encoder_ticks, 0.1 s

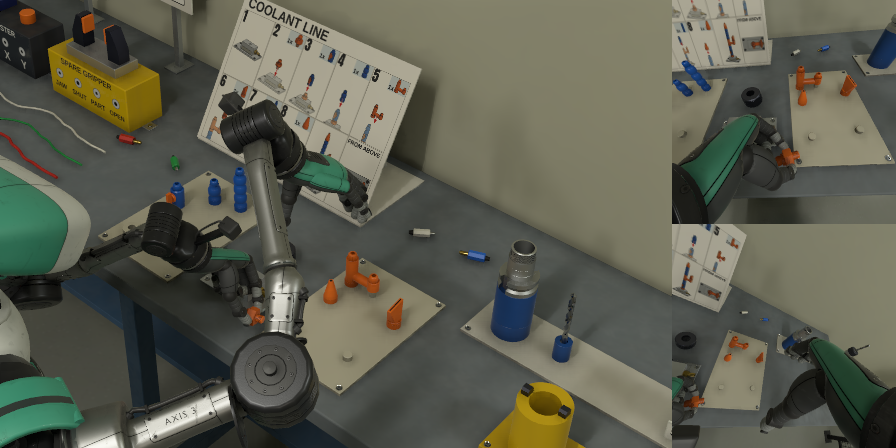R joints 115 19 -67 87 -114 102 -119, 558 -6 277, 0 0 -100, 100 0 0, 96, tips 15 -12 123, 21 106 124, 4 106 125, -13 107 122, -28 104 102. L joints 43 29 -32 129 23 -105 93, 500 90 46, 15 -48 -86, -79 -58 18, 13, tips 15 -28 124, 16 -65 125, 7 -45 62, -10 -43 56, -22 -42 51. Torso joints 181. Camera -70 -1083 1249, 41 67 -62, 86 -50 3
3354,2264,1283,3039,752,3212,693,96,15,-12,123,21,106,124,4,106,125,-13,107,122,-28,104,102,2537,2375,1685,3513,2312,852,3104,13,15,-28,124,16,-65,125,7,-45,62,-10,-43,56,-22,-42,51,181

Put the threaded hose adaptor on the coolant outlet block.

3354,2264,1283,3039,752,3212,693,96,15,-12,123,21,106,124,4,106,125,-13,107,122,-28,104,102,2559,2378,1670,3511,2311,842,3080,0,16,-36,122,16,-58,123,7,-45,62,-10,-43,55,-22,-42,51,181
